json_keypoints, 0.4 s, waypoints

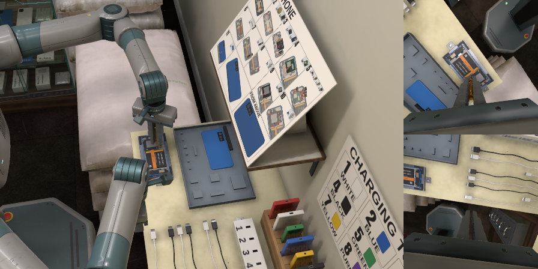R 472 -286 112, 0 0 -100, 0 -100 0, 8. L 569 31 62, 0 0 -100, -86 50 0, 10. Base. Camera 474 -846 1219, 17 59 -79, 98 -21 5
{"right": {"points": [472.3, -286.0, 232.0, 472.4, -272.0, 112.1, 472.4, -299.5, 112.0]}, "left": {"points": [568.2, 30.8, 182.3, 555.5, 38.3, 62.3, 581.7, 23.1, 62.3]}, "base": [0.0, 0.0, 0.000]}

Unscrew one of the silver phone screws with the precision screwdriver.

{"right": {"points": [472.5, -285.8, 231.8, 472.5, -271.3, 111.9, 472.5, -300.1, 111.8]}, "left": {"points": [568.6, 31.3, 182.5, 568.3, 41.3, 62.5, 568.8, 21.3, 62.5]}, "base": [0.1, 0.0, 0.000]}
